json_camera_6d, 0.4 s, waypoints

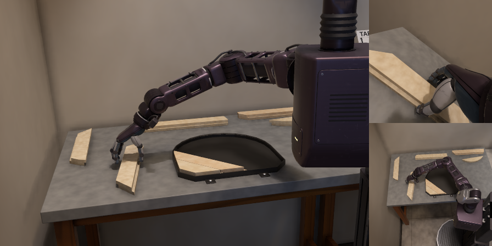R -172 112 1250, 5 96 27, -100 5 0, 62, tips 13 2 105, 18 76 106, 3 77 106, -11 77 102, -23 75 92. Base. Camera 527, -5 -95 -32
{"arm": {"position": [-0.172, 0.112, 1.250], "rotation": [0.014, 0.267, -0.964, -0.999, 0.054, 0.000], "gripper": 0.062, "thumb": [0.013, 0.002, 0.105], "index": [0.018, 0.076, 0.106], "middle": [0.003, 0.077, 0.106], "ring": [-0.011, 0.077, 0.102], "little": [-0.023, 0.075, 0.092]}, "base": [0.000, 0.000, 0.000]}

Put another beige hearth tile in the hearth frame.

{"arm": {"position": [-0.172, 0.120, 1.253], "rotation": [0.014, 0.267, -0.964, -0.999, 0.053, 0.000], "gripper": 0.062, "thumb": [0.013, 0.002, 0.105], "index": [0.018, 0.077, 0.106], "middle": [0.003, 0.077, 0.106], "ring": [-0.011, 0.077, 0.102], "little": [-0.023, 0.078, 0.090]}, "base": [0.000, 0.000, 0.000]}
